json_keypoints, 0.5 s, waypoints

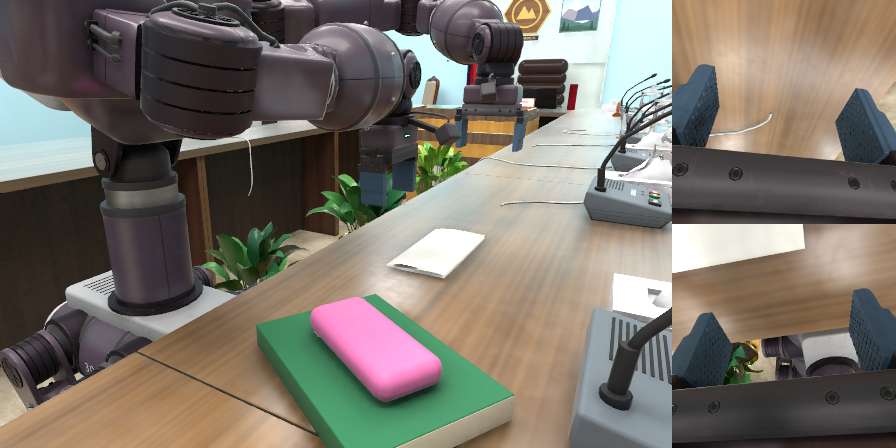R 549 78 120, 1 0 -100, -2 -100 0, 94. L 637 323 172, 0 0 -100, -100 2 0, 94. Camera 856 -574 291, -51 81 -30, 85 53 -1
{"right": {"points": [548.3, 77.5, 240.1, 550.2, 134.9, 120.3, 548.2, 20.9, 119.9]}, "left": {"points": [636.5, 323.1, 291.8, 579.8, 324.0, 171.7, 693.6, 322.0, 171.9]}}

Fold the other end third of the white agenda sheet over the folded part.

{"right": {"points": [539.3, -0.8, 281.0, 540.4, 56.0, 161.0, 538.4, -58.0, 161.1]}, "left": {"points": [636.6, 323.2, 291.2, 579.8, 324.1, 171.2, 693.7, 322.1, 171.3]}}
